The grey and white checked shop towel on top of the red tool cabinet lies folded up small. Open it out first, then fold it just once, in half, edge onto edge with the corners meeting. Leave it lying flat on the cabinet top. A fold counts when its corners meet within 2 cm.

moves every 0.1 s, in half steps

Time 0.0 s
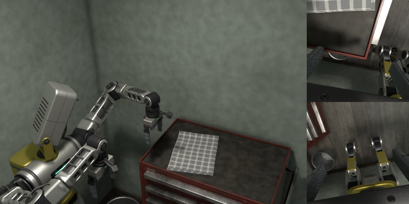C531 R432748501500600500450500414110e390711446 L483756593500600500450500413110e433714643

hold
R501500503500504500500 L500500500500498500500
R500500507503508499492 L503500499500496500500
R502502516504516498500 L505502496500494500500
R502502523507524497493 L508502495500490500496
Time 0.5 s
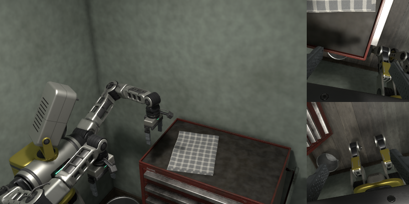C531 R432748504501600502442503419095e390711446 L484756592500600500453500412110e433714642

R503502528508530495500 L508502495500486500500
R504502531509532494494 L508504495500486500500
R504502531509534494500 L510506495500486500500
R504502531510534495493 L510506495500484500495
R504502531510534495500 L510506495500484500500
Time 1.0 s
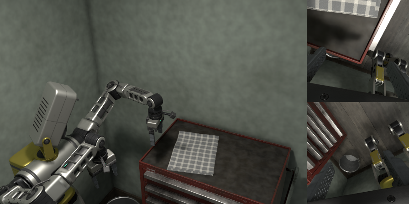C531 R433749512508599510420512441082e391709448 L486758591500600500466500406101e434711640

R504502531510534495494 L509506494498484499500
R504502531510534495500 L509508494500484500500
R504502531510534495494 L510508495500484500495
R505502529510534495500e493482510 L512508493500484500500
R506502528510534495495 L510508495500484500500
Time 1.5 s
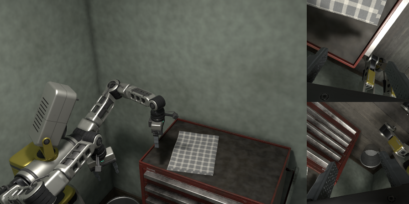C531 R435749520517597515407521471065e390706450 L489760589500600500481500402096e436709638

R506502528512534493500 L510510495500484500500
R509502527512534493496 L512512493500484500494
R509500527512534493500 L512512493500482500500
R508500524512534493495 L512512493499482497497
R509500523513532494500 L512512493498482499500
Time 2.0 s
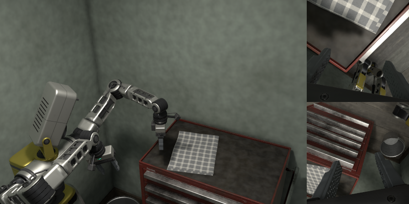C531 R437750528528594518404528504056e389702453 L492763588500600500497500400087e437708635

R512500522513532494497 L512512493500482500497
R513502520515532495500 L513514494500482500500
R511500519517532496497 L512516493500482500497
R510500518518530498500 L512516493500482500500
R511500516521530497497 L512516493500484500500
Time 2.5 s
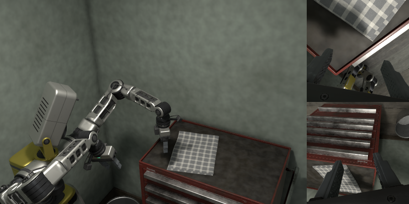C531 R440750533537590523411527536047e389700455 L496767586500600500515500401081e440707632

R509500515521530497500 L510516495500484500500
R507498514523528498500 L510518495500484500495
R507500514523528498500e491490499 L510518495500484500500
R508500513523526498496e489490498 L509518494500486500497
R507500514524526499500 L509518494498486499500
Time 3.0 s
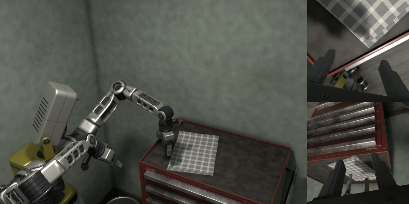C531 R442750537546584530425518563043e387698455 L498772584500600500529500404073e442706629

R507500512527526499500 L508518495500486500497
R507500512527526499500 L509518497500486500500
R506500509525524497500 L509518494500486500500
R505500510525524497500 L509518494500486500500
R503500509527524499497 L509518494500486500496
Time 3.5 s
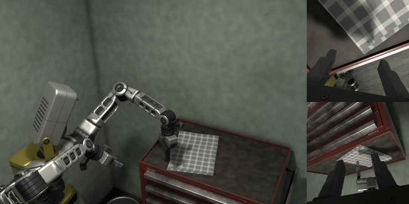C531 R444750540555574538442501581043e384696454 L501777583500600500541500409066e445707627

R505500508526522500500 L508518495501488498500
R506500506522520500500 L507516497501490498500
R504500505517516499500e492490505 L506512499500492500500
R501500503513510499500 L504508498498494499500
hold
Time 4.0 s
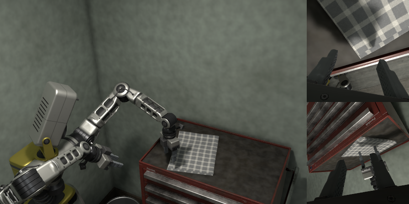C531 R444750541561567542454487588040e382695454 L502780582500600500548500412066e447707625

R500500500 L500502500500498500500
hold
hold
L503502502
L517512506
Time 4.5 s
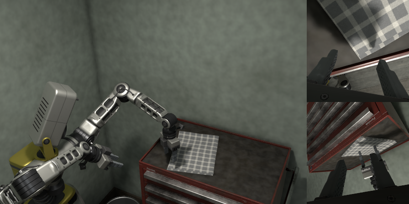C531 R444750541561567542454487588040e382695454 L503781583500600500549500413066e447707625

L531526511
L533540512
L527546510
L516540505
L506530502
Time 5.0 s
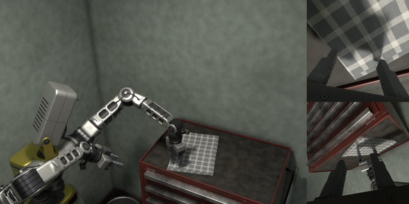C531 R445750541561567542454487588040e382695454 L509791585500600500549500413066e452712622

L500524500
L498522499
L500514500
hold
L500500500500500500497
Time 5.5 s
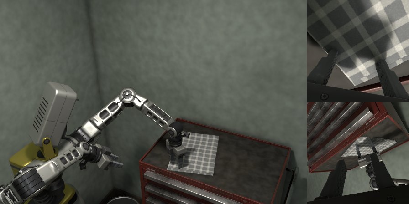C531 R444750541561567542454487588040e382695454 L509795585500600500549500413066e453713622

R500500500500502500500 L500500500500500500496
hold
L500500500500500500503
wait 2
L500502500
L500504500
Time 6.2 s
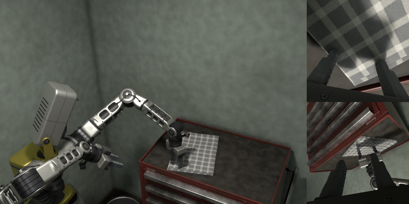C531 R444750541562567541455487588040e382694455 L509795585500600500549500413065e453713622

L500504500
hold
hold
L500502500500500500490
L500502500500500500490
L500502500500500500490
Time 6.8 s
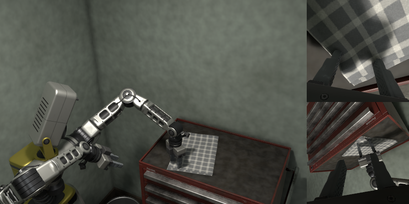C531 R444750541562567541455487588040e382694455 L509795585500600500549500413048e453713622

L500502500500500500490
L500502500500500500490
L500502500500500500490
L499502502500500500490
L499502502500500500490
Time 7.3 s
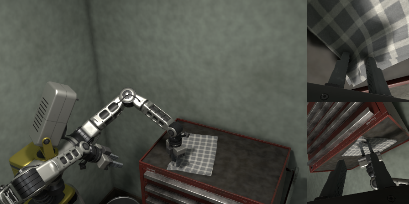C531 R444750541562567541455487588040e382694455 L509795585501600500549500413026e453713622

L500504500499500502490
L500502500499500502490
L500502500500500500490
L500502500500500500492
hold
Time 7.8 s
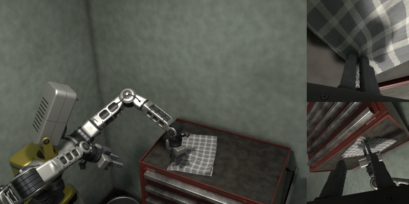C531 R444750541562567541455487588040e382694455 L509795585500600500549500413008e453713622

L501502498500500500495
hold
hold
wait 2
R503500502506502502500 L502498501
R504502505513506501500 L506492502
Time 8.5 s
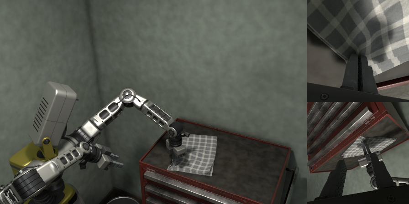C531 R445750541562566543456484588040e383695454 L509794585500600500549500413004e453713622

R507502507521510501500 L511484502
R508502510527514503500 L511478502
R510504511531516503500 L509472501
R511504512533516505500 L508470503
R511502512533514505500e523534486 L508468503
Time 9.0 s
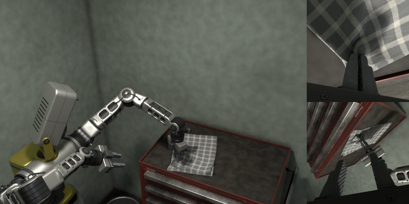C531 R447751544566556550469460586040e386700452 L512788586500600500549500413004e453712621

R513502513532514506500 L506468502
R512502515532514506500 L503466499
R513502513533514507500 L503464499
R513502513533514507500 L500460500
R515500514533514507500 L498458499
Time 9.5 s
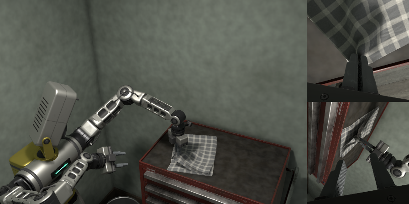C531 R451751548570544557483433573040e394714448 L513778586500600500549500413004e451709621

R514500516531512508500e525554497 L496458500
R516500515532512509500e522552500 L489458498501498498500
R516500515532512509500 L477456495502496497500e476474504
R516500513533510512500 L465454492504492498500
R516498513533506512500 L453452488505490496500
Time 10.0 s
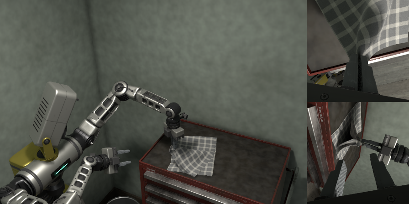C531 R455751552572533561497413550040e401730448 L507766584502600502553500415004e446703622

R517500514533504512497 L444454487504488493500
R517500514533504512500 L438452486504486493500
R517500514533504512500e512590508 L432450484506484494500e477482506
R516500513533504512500e508598513 L432452484506484494500e455474514
R517500511530502512500e504590517 L435458486504486493500e460480514
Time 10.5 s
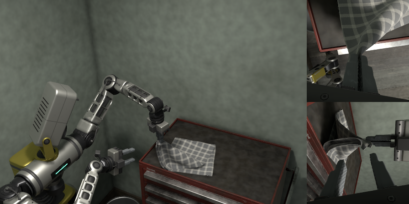C531 R460751555571521567509403522037e404751450 L489753580509599508564500423004e434696626

R511498509523500508500e499566516 L447466490503490495500e472490513
R508500505514500504500e499546513 L467478493501494498500
R505500503506502502500e500524507 L486490496500496500500
hold
R500500500500500500500
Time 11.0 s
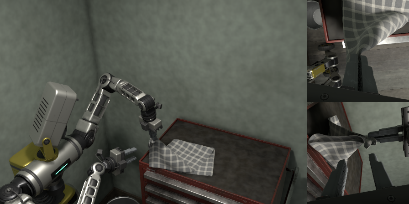C531 R462751557571517568512402512037e404762452 L483749579510599509567500426004e430695628

L500500500
hold
R498500499
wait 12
R500500500496498495500
R500498500490498489497
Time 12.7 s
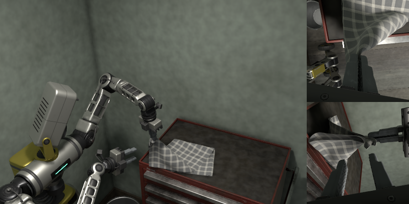C531 R461751556571517569511402514037e404761452 L483749579510599509567500426004e430695628

R502498501484496480500
R502498501477494473500
R502498501472492465500e499472490
R500498500468492460500e498480492
R502498501465492458500e498500496
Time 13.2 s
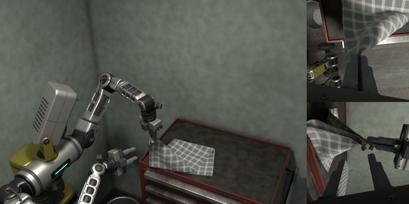C531 R462751557571513569483408535034e404756450 L483749579510599509567500426004e430695628

R503498502465492458500e498510499
R505498503467490459500e499512502
R505498503465490458500e499510502
R505498503465492458500e499510502
R507498504465492458497e501506503
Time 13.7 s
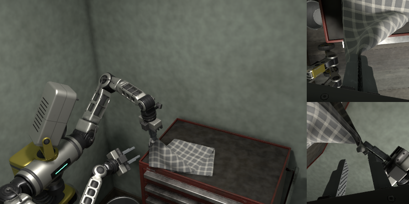C531 R463750557570509571448437558034e403759451 L483749579510599509567500426004e430694628

R508498505467490459500e501504503
R512500508467490459500e502500504
R515500510465492458500e506496509
R519498515465492458500e508494510
R528498523467492459500e515488521
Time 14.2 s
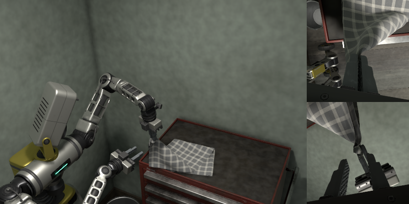C531 R467750560566506575427483566031e405758453 L483749579510599509567500426004e430695628

R536500528471492464500e518488528
R537500531480494475500e519496536
R534500532490498489500e517508540
R526500529e514514538
R521500526e510516533
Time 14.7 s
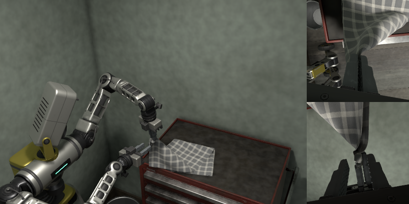C531 R476750568564506577423507564031e409758462 L483749579510599509567500426004e430694628

R519502522e508516529
R517502521e508514529
R511500512
hold
hold
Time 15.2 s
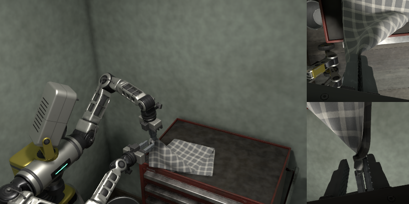C531 R479750572564506577423507564031e411761468 L483749579510599509567500426004e430695628

hold
R500500500500500500469
hold
hold
hold
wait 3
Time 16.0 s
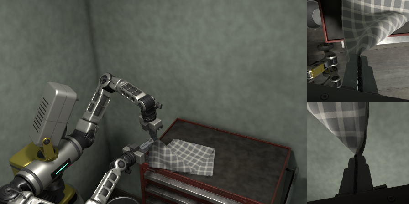C531 R479750573564505577423507563002e411761468 L483749579511599509567499426004e430695628

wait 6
L497500501502500501506
hold
hold
hold
hold
R497514491496502502500
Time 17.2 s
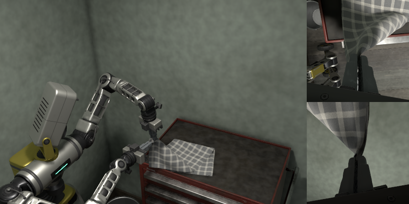C531 R479750572564505577423507563002e411761468 L483748579511599509567499426004e430694628

R490526482490504505500
R488534478486504507500
R486536477485504509500
R486536477486504507500
R484530480488502507500 L501500503500500500506
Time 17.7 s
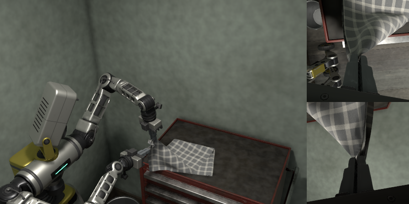C531 R476758568565517574424510565002e409759463 L483749579510599509567500426003e430694628

R490518489 L500500500
L500500500
hold
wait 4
L500500500500500500490
hold
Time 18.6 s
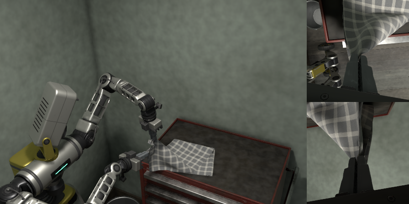C531 R474760566565520573424510565002e409758461 L483749579510599509567500426002e430695628

hold
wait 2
R500496500 L500496500
R500484500e500476500 L500484500e500482500
R500466500e500460500 L500466500e500462500
R500452500e500450500 L500452500e498452499
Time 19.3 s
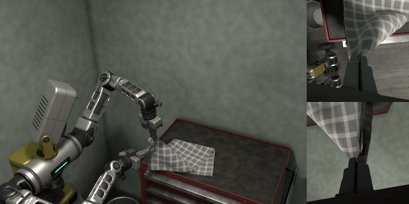C531 R474756566565520573424510565002e409754461 L483745579510599509567500426002e430691628

R500448500e502450501 L498448499e498454499
R500450500e502452501 L500450500e498456499
R500454500e500456500 L500456500e500458500
R500462500e500460500 L500462500e500460500
R500472500e499470502 L500472500e502464501
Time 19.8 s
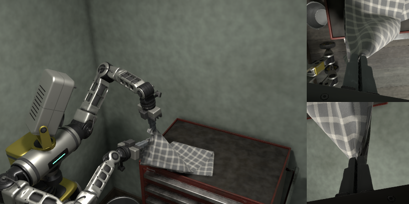C531 R474743566565521573424510565002e409741461 L483732579510599509567500426002e429679628

Le503478502
hold
hold
hold
hold
hold
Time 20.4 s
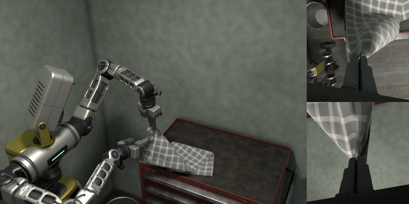C531 R474742566565520573424510565002e409739461 L483730579510599509567500426002e430676628

hold
R497490501495498497500 L504488505505506496500
R497478501491492492500 L507476512507512493500
R494462501488486485500 L512464518512516489500
R495452504485482483500 L517454525516520486500
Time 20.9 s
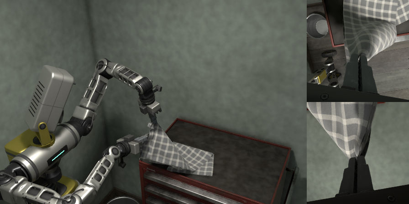C531 R474736567561521576421520558002e409732460 L485725582517597515560501420002e428675628

R495448504480480480500 L520446527518524483500
R493444503479480477500e485372505 L521442530519526481500
R493442503480482475500e475366517 L523440531519526481500
R495440504480482475500 L524440532521526483500
R496438502481482474500 L526440533521524483500
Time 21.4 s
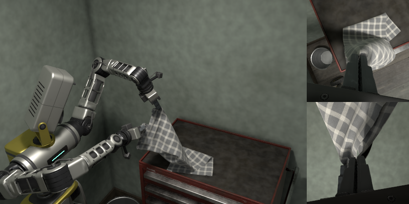C531 R472720568552523582420547537002e404698464 L491709590538589525540509409002e423673629

R497434501482484472500 L526440533522524481500
R497434501482486472500 L526440533524522482500
R497434501484488470500 L527438536524522482500
R499434502487490468500 L530438538523520484500
R500434500491492466500 L530440538523518484500e498508511
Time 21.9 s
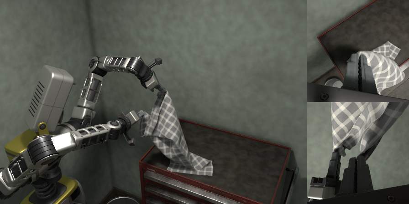C531 R472702568549521585434572520002e393676474 L499692600557576533523523406002e419673631

R502438497492494464500 L529446536523516484500e505514515
R502442497492496464500 L529448536521514483500e503512514
R504444498492496464500 L528450537520512484500
R505444496492498464500 L527452536519512486500
R505448496494500465500 L526456533520510487500
